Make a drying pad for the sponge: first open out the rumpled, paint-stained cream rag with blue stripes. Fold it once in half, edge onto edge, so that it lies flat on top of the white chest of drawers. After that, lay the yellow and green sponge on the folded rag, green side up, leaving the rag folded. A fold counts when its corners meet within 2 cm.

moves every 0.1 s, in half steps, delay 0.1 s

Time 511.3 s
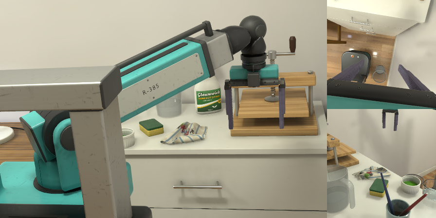C520 R554645606500600500598500481128e533581595

hold
R493502511
R484504529500502500500
R469506556
R455510581500504500497
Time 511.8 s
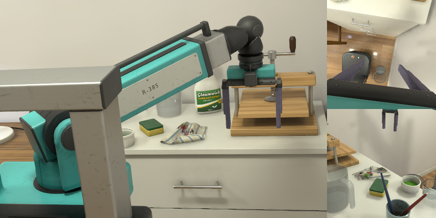C520 R552646610500600500598500480128e531581597

R444514599500506500500
R440514607500506500500
R438514606502504500500
R438512606502504500497
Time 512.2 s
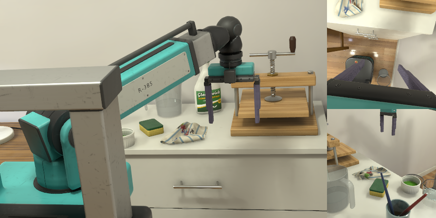C520 R540649632501600499597499476125e522583614

R440512607502506500500
R440514608502506500500
R440516608501506502500
R440514607501506502497
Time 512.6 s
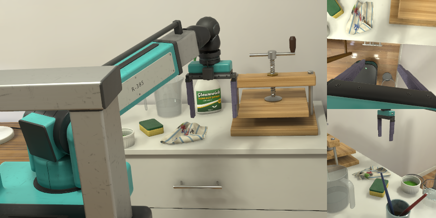C520 R526652655501600499596499472122e512586633

R440512607502504500500
R440514608502504500500
R440514608502506500500
R440514607502506500500
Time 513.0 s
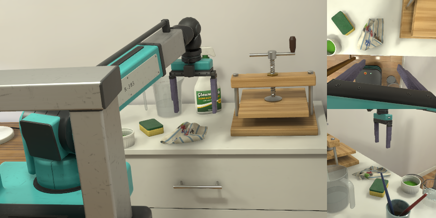C520 R513655678500600499595499468119e502588654

R441512605502504500500
R441512603502504500497
R452512585501504502500
R466508562
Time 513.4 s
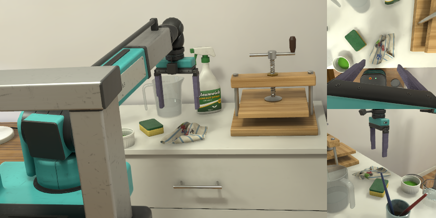C520 R500658700501600500594499465119e491590675

R481504534502502500500
hold
R498500501
hold
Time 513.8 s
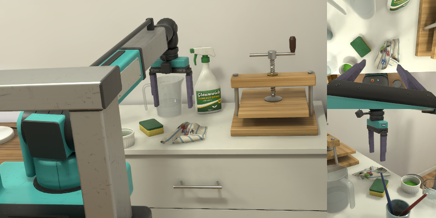C520 R497659706500600500593500464116e488591683

hold
R504500501500502500460
R515508500500520500460
R527520501500538500460
R535526501500552500460
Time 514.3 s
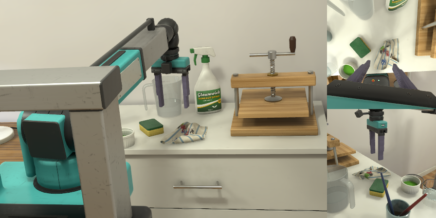C520 R498659706500600500591500458076e489592683

R539530502500558500460
R541530502500560500472
R543530503500560500500
R541530502500560500500
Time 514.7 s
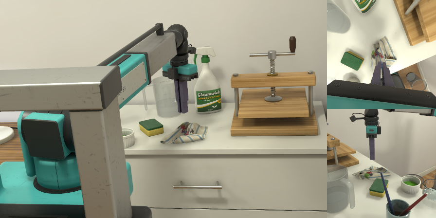C520 R506665707500600500566500425006e496597684

R539530502500562500500
R537526501500564500500
R532526502500562500500
R529528501500550498500
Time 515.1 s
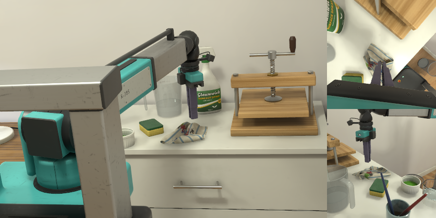C520 R514671707500600500531500405006e504602685

R527532501500534498500
R518538501500518500500
R510546501
R504544501
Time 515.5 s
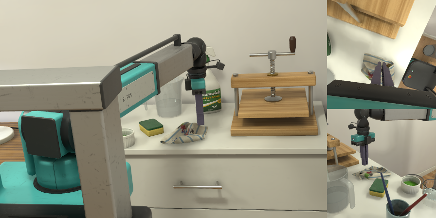C520 R520679707500600500498500400006e508609685

R500536500
R500522500
hold
hold
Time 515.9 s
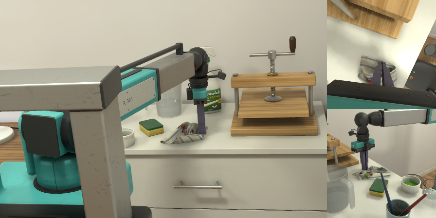C520 R520687707500600500498500400006e509615685

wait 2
R500500500
R500504500
R500508500
R500512500
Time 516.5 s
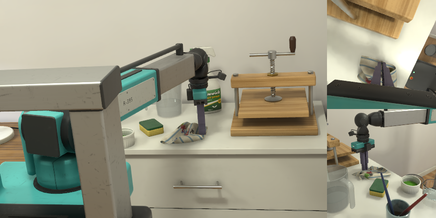C520 R521687707500600500498500400006e509616685

R500512500
R500500500
hold
hold
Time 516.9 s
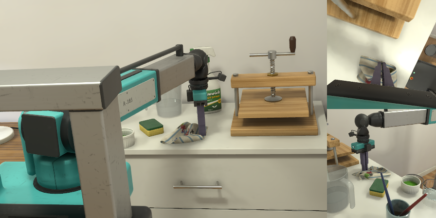C520 R521688707500600500498500400006e509617685

hold
hold
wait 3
R505502495
R510504486
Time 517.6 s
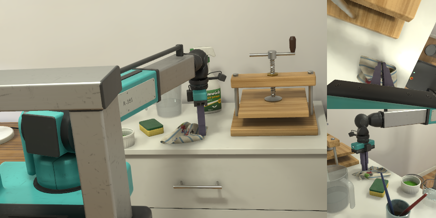C520 R521688707500600500498500400006e509617685

R519504476
R527504468
R531504460
R529504458
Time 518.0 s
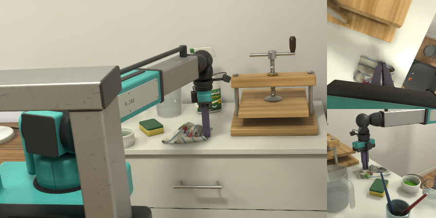C520 R525688702500600500498500400006e512617681

R527504457
R525504457
R523504456500500500500
R522504454
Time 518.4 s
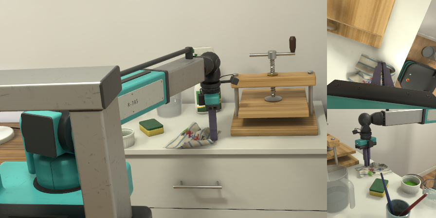C520 R530688693500600500498500400006e517617673

R522504454
R524504454
R527504457
R531504460
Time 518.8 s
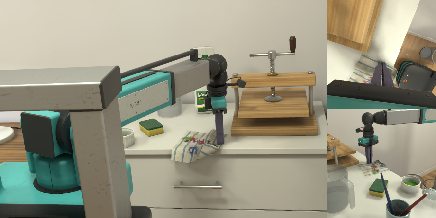C520 R535688684500600501498501400006e520617664

R537504468
R541504475
R544504482
R538504487
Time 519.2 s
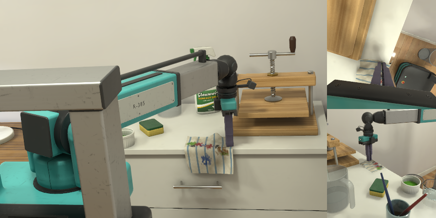C520 R543688677500600501498501400006e526617658

R524504494
hold
hold
hold
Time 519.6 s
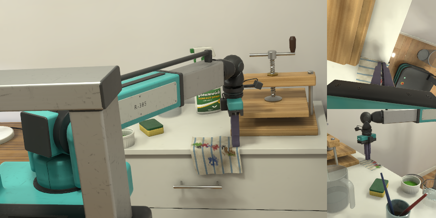C520 R547688676500600500498500400006e531617657

hold
hold
hold
hold
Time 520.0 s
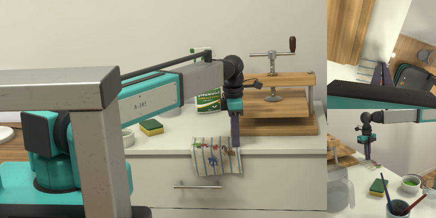C520 R547688676500600500498500400006e531617657

hold
R484504504500502500500
R467504508
R455504513500502500500
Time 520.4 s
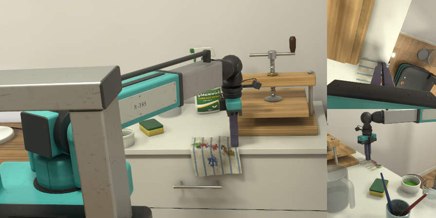C520 R545688677500600500497500400006e530617657

R456504518500504500500
R460504527
R468504535500504500500
R477504544
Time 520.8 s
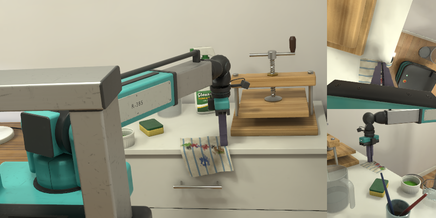C520 R536688681501600500495500400006e522617660

R485504550
R493504552500502502500
R497504551
R502504550502502500500
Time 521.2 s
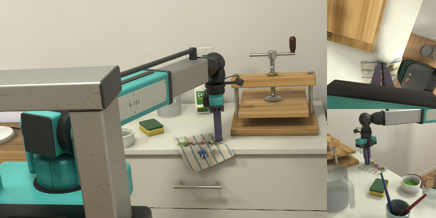C520 R534688691500600500494500400006e520617669

R506504551502502500500
R508504551
R508504551500502500500
R506504549
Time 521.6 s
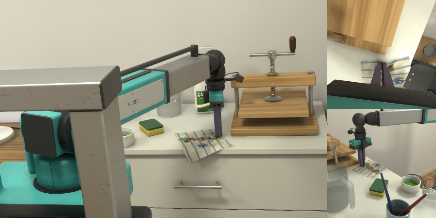C520 R535688701500600500493500400006e521617679

R506504543502502500500
R504504526502502500500
R501504511
hold
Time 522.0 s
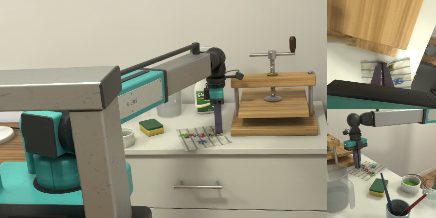C520 R536688708500600500491500400006e523617687

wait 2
R500484502
R494466507500498500519
R475460525500492500500
R454464544500484500500
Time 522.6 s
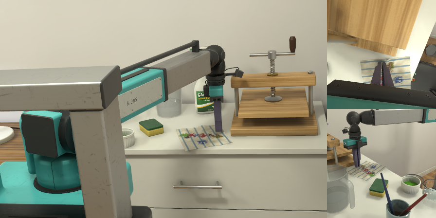C520 R535684709500600500492500400006e522614687

R435470560500476500500
R429478567500472500500
R441504555500478500500
R462530536500488500500
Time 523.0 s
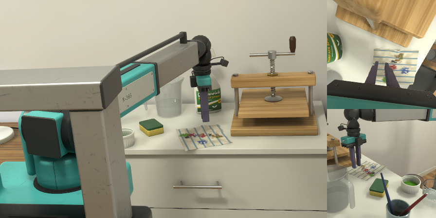C520 R523678721500600500508500400025e511608698

R482542516
R495540505
R500532502
R500524500
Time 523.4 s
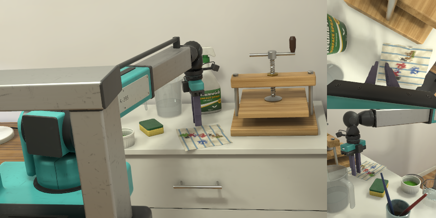C520 R518684725500600500513500401025e507614703

hold
hold
hold
R500504500500500500476
hold
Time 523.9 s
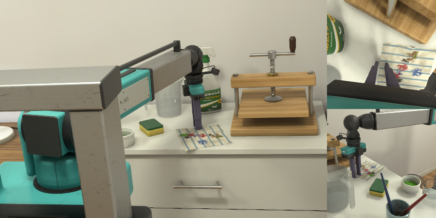C520 R517688725500600500513500401025e507617703

hold
hold
hold
hold
hold
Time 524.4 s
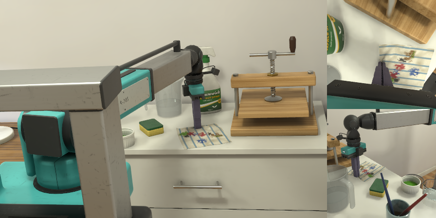C520 R517688725500600500513500401002e507617703

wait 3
R499500514
R497496526
R497496534
R496496532
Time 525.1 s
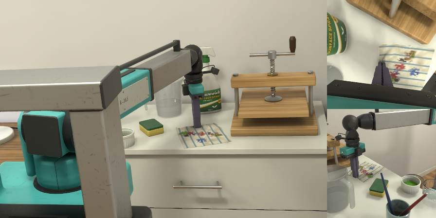C520 R517688728500600500513500401002e507617705

R497498520
hold
R500500500
hold
